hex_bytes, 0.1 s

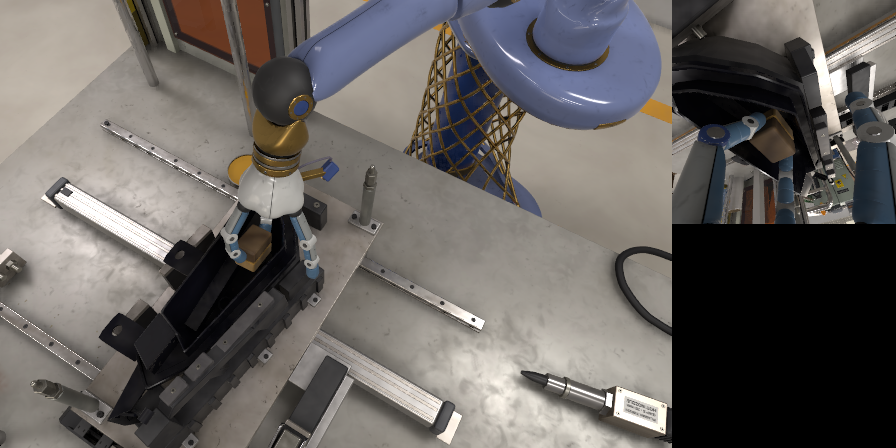R -93 661 321, -17 94 -30, 5 -30 -95, 85, tips 0 -33 150, 71 41 147, -31 21 149. Camera 1669, 2 88 47, 100 -2 0

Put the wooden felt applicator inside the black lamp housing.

8087FC81B80080080080C800800800800800800800800800
